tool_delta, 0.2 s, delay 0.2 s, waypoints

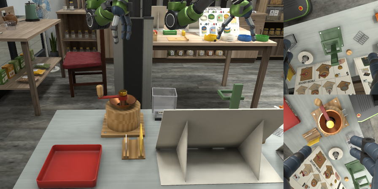R -79 207 963, 0 100 0, 35 0 94, 66, tips 0 -42 145, 12 41 146, -12 41 146. L 423 221 1081, 0 100 0, 95 0 -30, 126, tips 0 75 145, 12 -74 147, -12 -74 147. Base. Camera 1356, 1 43 90, 100 -1 0

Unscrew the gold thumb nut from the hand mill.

R500500532t500500500i500500500m500500500 L500500532500500500500 B500500500
